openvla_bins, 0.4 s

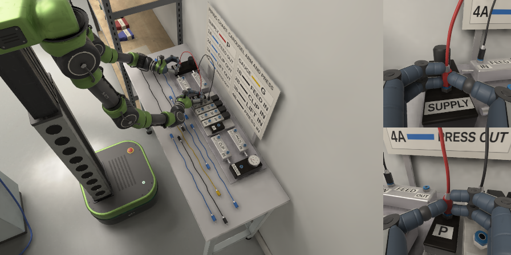R 52 -188 1593, 79 -46 40, 61 60 -52, 3, tips 0 -9 126, 12 12 131, -12 12 131. L -63 -372 1710, 95 -21 22, 29 85 -44, 3, tips 0 9 126, 12 -10 130, -12 -11 131. Base. Camera 2105, 0 -54 -84

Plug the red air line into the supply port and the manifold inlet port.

128 128 128 128 128 128 0 128 128 128 128 128 128 128 128 128 128 128 128 128 128 128 0 128 128 128 128 128 128 128 128 128 128 128 128
